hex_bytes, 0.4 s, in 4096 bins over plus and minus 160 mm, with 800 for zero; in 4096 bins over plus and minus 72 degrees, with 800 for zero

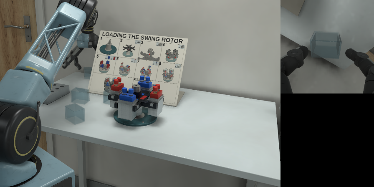R -252 445 1557, 0 100 9, -98 2 -21, 78, tips 0 -52 176, 30 125 157, 0 50 178, -30 125 157. Base. Camera 514, 1 36 93, 100 -3 0

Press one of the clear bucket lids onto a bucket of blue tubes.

80F7FE8838008008007C3800800800800800800800800800800800800800800800
